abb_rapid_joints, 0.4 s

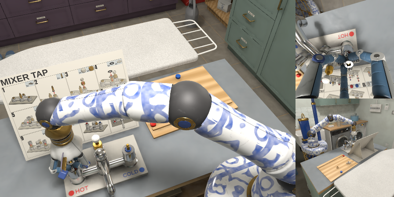R joints -62 49 -5 64 4 66 11, 360 511 103, 1 1 -100, 68 73 1, 14, tips 0 -7 132, 17 7 131, -17 7 132. Torso joints 532. Base. Camera -121 432 853, 64 -22 -73, -35 -94 -3
MoveAbsJ [-62.4,48.9,-5.0,64.1,3.6,66.4,10.8], vmax, fine, tool0;
g_MoveTo 13.6;
Set_thumb [0.0,-6.9,131.7];
Set_index [17.2,7.4,131.5];
Set_middle [-17.3,7.4,131.5];
Set_torso [531.9];
Set_base [0.0,0.0,0.0];

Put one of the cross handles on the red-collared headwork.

MoveAbsJ [-62.3,49.4,-4.9,64.8,3.6,65.1,10.7], vmax, fine, tool0;
g_MoveTo 0.0;
Set_thumb [0.0,-5.5,131.0];
Set_index [6.8,5.5,125.8];
Set_middle [-7.2,5.7,126.3];
